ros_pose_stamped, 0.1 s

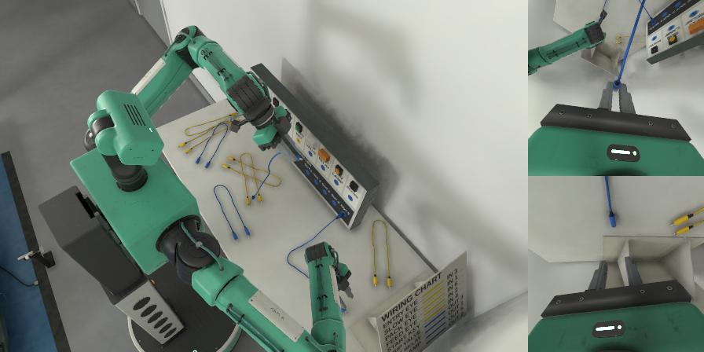R 405 -543 916, 10 -64 -77, 99 16 -1, 33. L 415 -227 1375, 28 -58 -77, 90 44 0, 13. Base. Camera -26 -627 2127, 37 43 -82, 77 -64 0
right_pose: {position: {x: 0.4046, y: -0.5431, z: 0.9163}, orientation: {x: 0.606, y: 0.718, z: -0.225, w: 0.258}}
right_gripper: {position: 0.0335}
left_pose: {position: {x: 0.4150, y: -0.2272, z: 1.3753}, orientation: {x: 0.499, y: 0.797, z: -0.180, w: 0.289}}
left_gripper: {position: 0.0127}
base: {forward: 0.0000, left: 0.0000, turn_left: 0.000}

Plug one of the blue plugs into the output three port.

right_pose: {position: {x: 0.4049, y: -0.5431, z: 0.9162}, orientation: {x: 0.606, y: 0.718, z: -0.224, w: 0.258}}
left_pose: {position: {x: 0.4078, y: -0.2486, z: 1.3533}, orientation: {x: 0.501, y: 0.795, z: -0.181, w: 0.290}}
left_gripper: {position: 0.0000}
base: {forward: -0.0001, left: 0.0000, turn_left: 0.000}
